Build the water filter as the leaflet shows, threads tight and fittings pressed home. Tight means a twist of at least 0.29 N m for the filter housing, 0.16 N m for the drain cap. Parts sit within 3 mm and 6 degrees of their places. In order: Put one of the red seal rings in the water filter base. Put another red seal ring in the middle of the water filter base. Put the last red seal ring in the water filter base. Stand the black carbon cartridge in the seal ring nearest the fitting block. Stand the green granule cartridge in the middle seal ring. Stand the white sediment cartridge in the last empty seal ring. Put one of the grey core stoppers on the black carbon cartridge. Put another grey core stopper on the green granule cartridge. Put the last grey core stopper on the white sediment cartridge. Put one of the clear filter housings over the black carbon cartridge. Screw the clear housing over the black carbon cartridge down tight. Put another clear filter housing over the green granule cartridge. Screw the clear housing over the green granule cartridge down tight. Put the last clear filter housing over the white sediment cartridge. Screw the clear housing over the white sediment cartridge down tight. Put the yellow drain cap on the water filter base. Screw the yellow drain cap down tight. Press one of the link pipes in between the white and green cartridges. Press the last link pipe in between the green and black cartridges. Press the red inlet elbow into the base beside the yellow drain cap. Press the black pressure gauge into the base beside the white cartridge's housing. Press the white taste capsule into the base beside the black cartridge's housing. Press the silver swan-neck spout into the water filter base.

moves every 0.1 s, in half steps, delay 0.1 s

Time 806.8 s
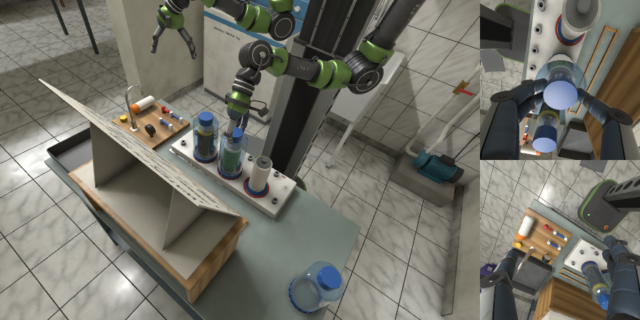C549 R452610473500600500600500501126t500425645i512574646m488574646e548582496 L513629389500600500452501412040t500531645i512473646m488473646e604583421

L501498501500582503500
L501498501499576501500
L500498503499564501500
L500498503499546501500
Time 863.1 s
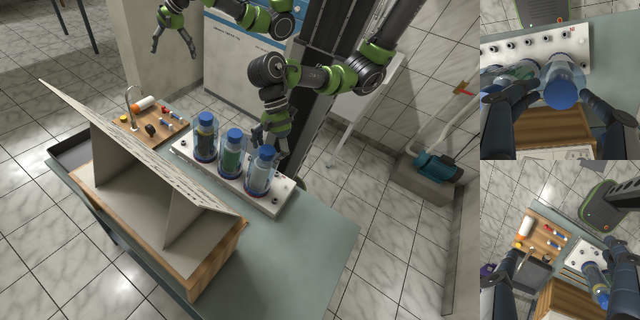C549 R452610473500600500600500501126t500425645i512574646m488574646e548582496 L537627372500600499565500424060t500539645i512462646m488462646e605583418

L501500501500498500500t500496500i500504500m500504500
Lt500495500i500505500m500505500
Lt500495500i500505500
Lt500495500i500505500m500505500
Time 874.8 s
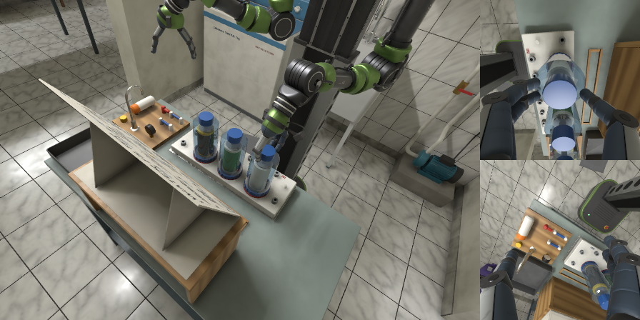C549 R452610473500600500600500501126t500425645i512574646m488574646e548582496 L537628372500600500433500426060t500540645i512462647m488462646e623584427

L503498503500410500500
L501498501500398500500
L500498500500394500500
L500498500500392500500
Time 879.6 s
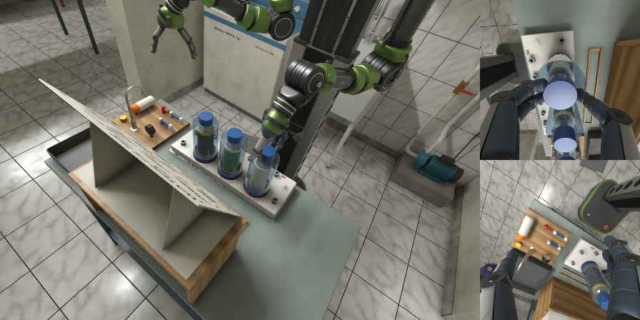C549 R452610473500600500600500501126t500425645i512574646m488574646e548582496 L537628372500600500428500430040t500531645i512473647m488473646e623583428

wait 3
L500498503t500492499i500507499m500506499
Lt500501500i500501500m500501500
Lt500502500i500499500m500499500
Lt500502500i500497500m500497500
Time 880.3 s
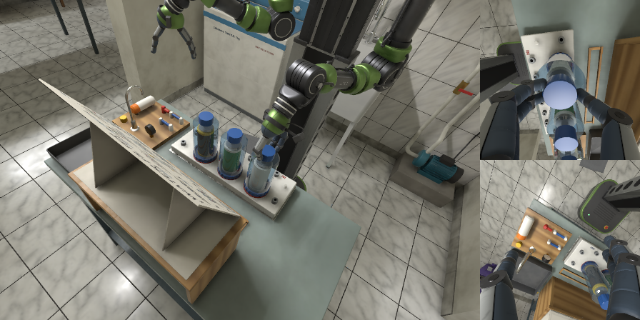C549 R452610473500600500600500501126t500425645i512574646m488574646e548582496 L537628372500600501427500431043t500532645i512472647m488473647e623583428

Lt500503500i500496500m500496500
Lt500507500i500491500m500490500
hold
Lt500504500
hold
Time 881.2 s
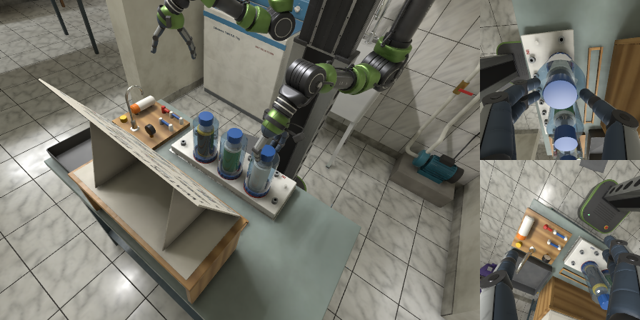C549 R452610473500600500600500501126t500425645i512574646m488574646e548582496 L537628372500600501429500430060t500539645i512462647m488462647e623583428

L501498501499428499500
L501498501499408499500
L501498501499398499500
L500498500499392501500
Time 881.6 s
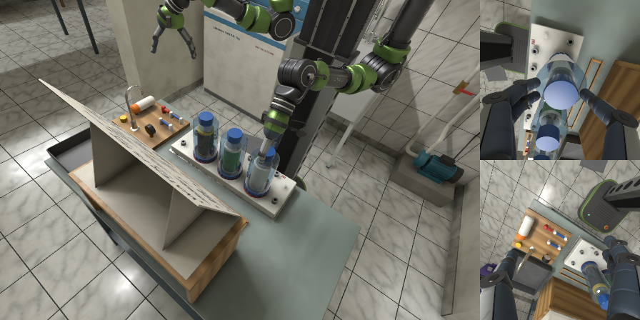C549 R452610473500600500600500501126t500425645i512574646m488574646e548582496 L537628372500600501460501408060t500539645i512462647m488462647e622584426

L500498500499392501500
L500498500497392500500
L501498501499392499500
L500498500499400499500
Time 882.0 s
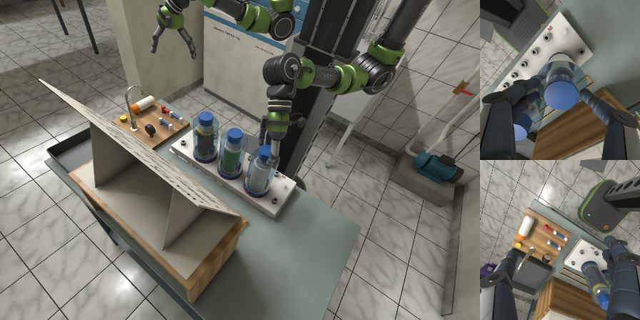C549 R452610473500600500600500501126t500425645i512574646m488574646e548582496 L537628372499600500517500401060t500539645i512462647m488462647e615584423

L500498500500416500500
L501498501500436500500
L503498503501454499500
L501498501501468499500
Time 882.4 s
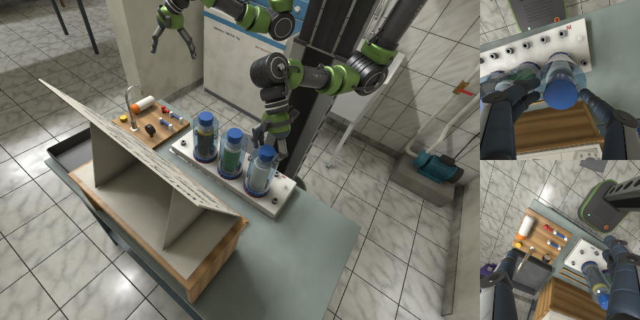C549 R452610473500600500600500501126t500425645i512574646m488574646e548582496 L537628372499600499558500419060t500539645i512462647m488462647e607584419

hold
hold
L503500500
Lt500495501i500505500m500505500
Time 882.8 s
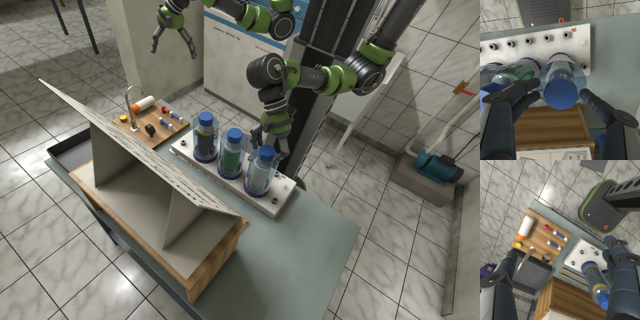C549 R452610473500600500600500501126t500425645i512574646m488574646e548582496 L537628372500600500566500425060t500539645i512462647m488462647e604583418

hold
Lt500495500i500505500m500505500
Lt500495500i500505500m500505500
Lt500494500i500506500m500505500
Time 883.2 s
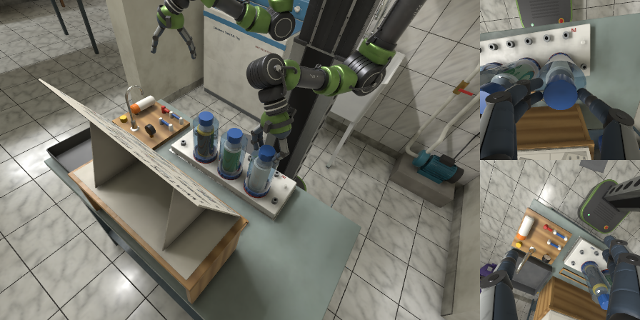C549 R452610473500600500600500501126t500425645i512574646m488574646e548582496 L537628372500600500566500425051t500534646i512467647m488467647e605583418

L501498501i500506500m500505500
Lt500500499i500506500m500505500
Li500501500m500505500
L500500503500504500500m500505500
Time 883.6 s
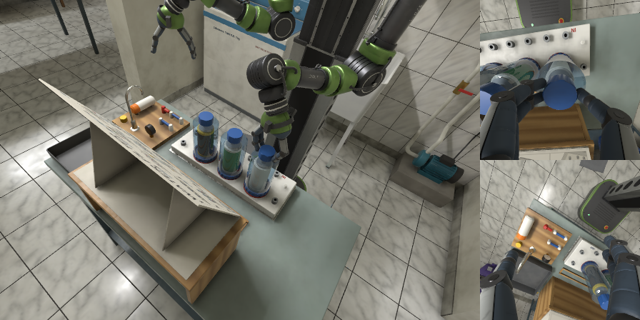C549 R452610473500600500600500501126t500425645i512574646m488574646e548582496 L537628372500600500566500425044t500533646i512472647m488472647e605583418

L501500501500512500500t500493499i500505499m500503499
L503500500499522501500t500486497i500510497m500506498
L503500500499530501500t500481496i500513497m500510497
L501500501499540501500t500483496i500512497
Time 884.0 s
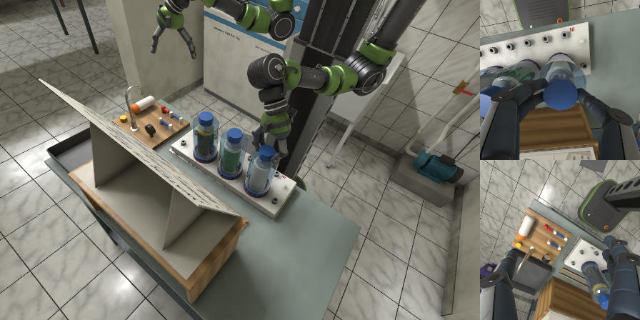C549 R452610473500600500600500501126t500425645i512574646m488574646e548582496 L537628372500600500561500421041t500531645i512473647m488473646e605583419

L501500501500554500500i500513496
L501500501500566500500m500511497
L501498501500574500500
L501498501499576501500
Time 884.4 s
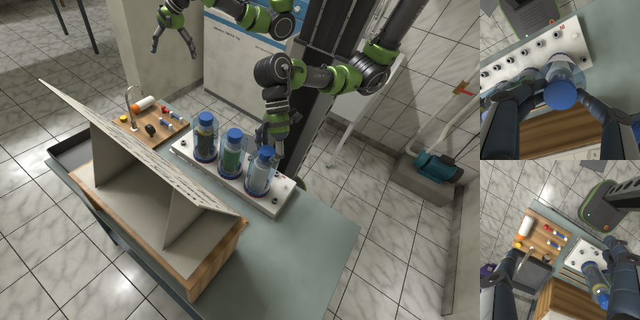C549 R452610473500600500600500501126t500425645i512574646m488574646e548582496 L537628372500600500536501407040t500531645i512473647m488474646e609584420

L501498501499576501500
L501498501499576501500
L501498501499576501500
L501498501499578501500
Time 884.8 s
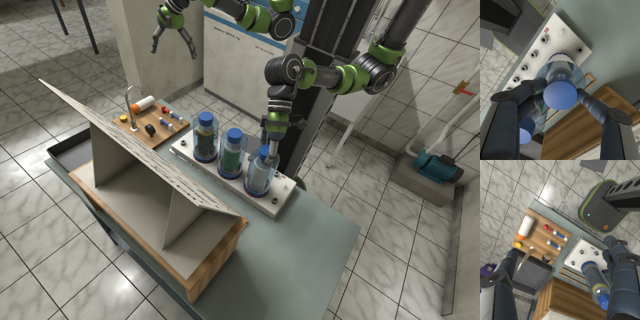C549 R452610473500600500600500501126t500425645i512574646m488574646e548582496 L537628372500600501495501400040t500531645i512473647m488474646e616584423

L501498501499578501500
L501498501499578501500
L501498501499576501500
L500498503499570501500
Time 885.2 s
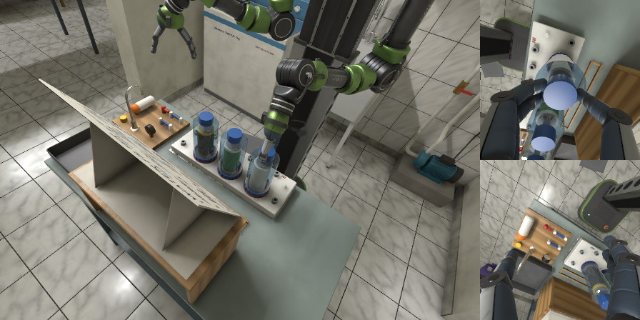C549 R452610473500600500600500501126t500425645i512574646m488574646e548582496 L537628372500600500454500411040t500531645i512473647m488474646e621584426

L500498503499560501500
L501498501500542500500
L501498501500526500500
hold
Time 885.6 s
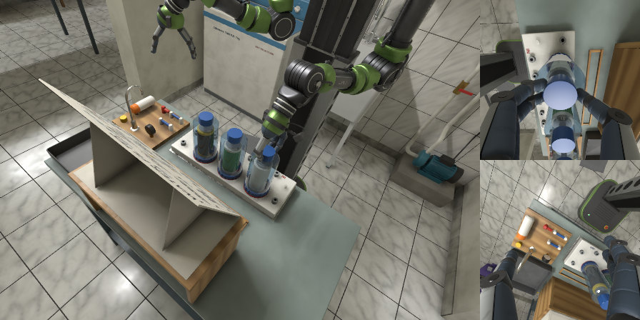C549 R452610473500600500600500501126t500425645i512574646m488574646e548582496 L537628372500600500430500429040t500530645i512473647m488474646e623584427

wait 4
Lt500492499i500507499m500505499
Lt500499500i500501500m500501500
Lt500501500i500499500m500499500
Lt500503500i500497500m500497500
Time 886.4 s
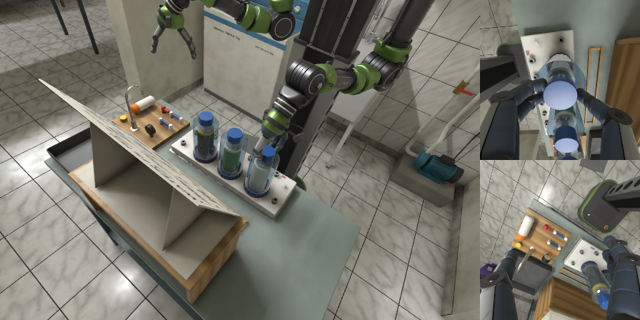C549 R452610473500600500600500501126t500425645i512574646m488574646e548582496 L537628372500600500427500431043t500532645i512471647m488472647e623583428

Lt500504500i500496500m500496500
Lt500508500i500491500m500490500
Lt500506500
hold
Lt500501500
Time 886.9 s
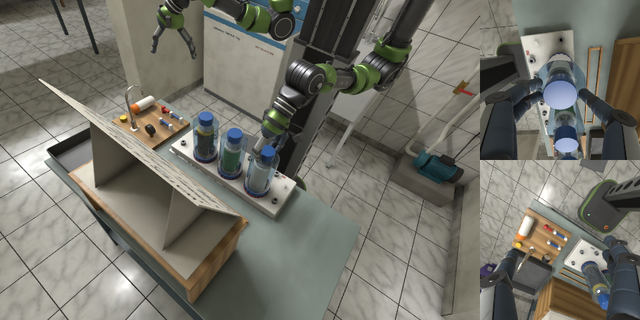C549 R452610473500600500600500501126t500425645i512574646m488574646e548582496 L537628372500600500427500431057t500539645i512464647m488464647e623583428

hold
L501498501500490500500
L501498501500474500500
L500498503500452500500
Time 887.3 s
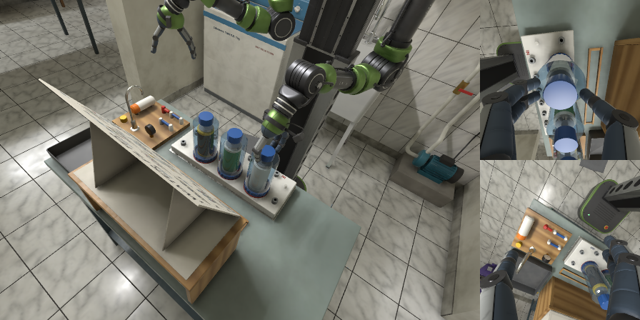C549 R452610473500600500600500501126t500425645i512574646m488574646e548582496 L537628372500600500429500430060t500539645i512462647m488462647e623583428

L501500501500428500500
L501500501500410500500
L501500501500398500500
L500498500499392501500
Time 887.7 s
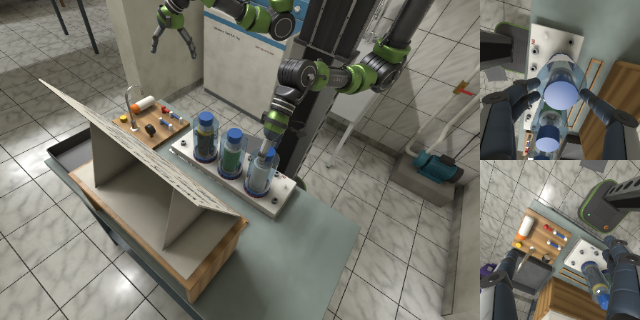C549 R452610473500600500600500501126t500425645i512574646m488574646e548582496 L537629372500600501460501408060t500539645i512462647m488462647e622584426

L500498500497392500500
L500498500497392500500
L500498500499392499500
L500498500499400499500
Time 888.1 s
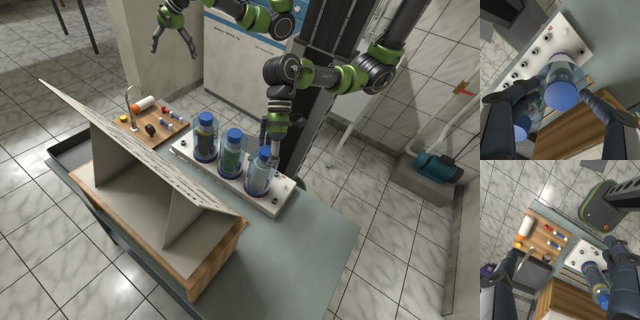C549 R452610473500600500600500501126t500425645i512574646m488574646e548582496 L537629372499600500517500401060t500539645i512462647m488462647e615584423

L500496500499416499500
L501498501500436500500
L501498501500454500500
L501498501501468499500
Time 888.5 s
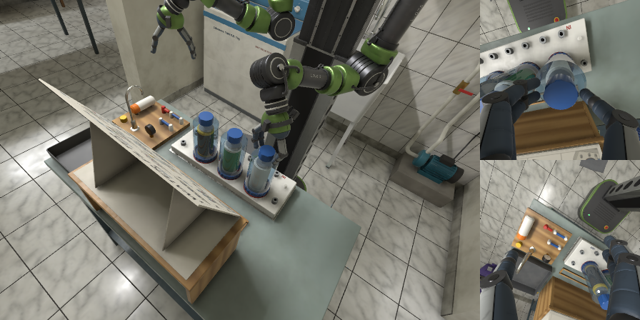C549 R452610473500600500600500501126t500425645i512574646m488574646e548582496 L537628372499600499558500419060t500539645i512462647m488462647e607584419

hold
hold
L501500501500498500500
Lt500495500i500505500m500505500
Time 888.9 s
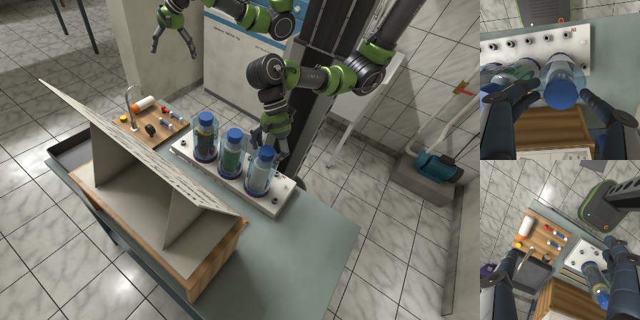C549 R452610473500600500600500501126t500425645i512574646m488574646e548582496 L537628372500600500566500425060t500539645i512462647m488462647e604583418

hold
Lt500495500i500505500m500505500
Lt500495500i500505500m500505500
Lt500495500i500506500m500505500
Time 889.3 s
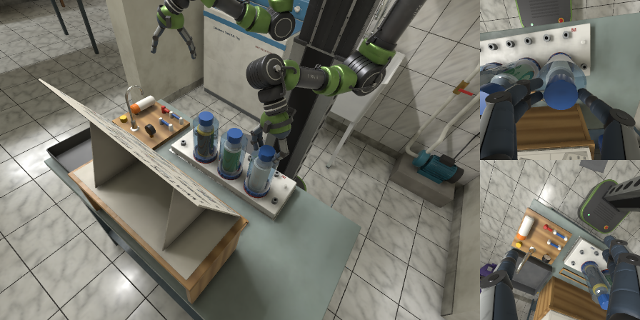C549 R452610473500600500600500501126t500425645i512574646m488574646e548582496 L537628372500600500566500425051t500535645i512467647m488467647e605583418

Lt500495500i500506500m500505500
Lt500501500i500506500m500505500
Li500506500m500505500
Li500501500m500505500
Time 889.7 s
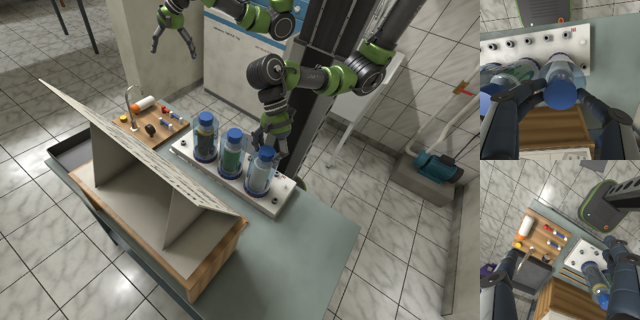C549 R452610473500600500600500501126t500425645i512574646m488574646e548582496 L537628372500600500566500425044t500533646i512472647m488472647e605583418

Lt500497499i500503499m500502499
Lt500490498i500506498m500505499
Lt500484497i500511497m500509498
L503498500500504500500t500483496i500512497m500511497
L501500501500512500500i500513497
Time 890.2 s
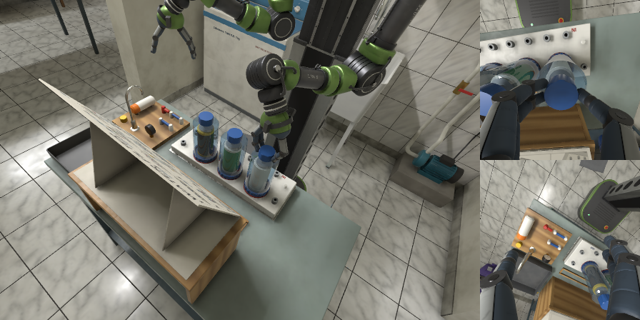C549 R452610473500600500600500501126t500425645i512574646m488574646e548582496 L537628372500600500566500425041t500532645i512474647m488474647e605583418

L501500501500520500500i500513496m500512497
L501500501500528500500
L501500501500540500500
L501500501500554500500
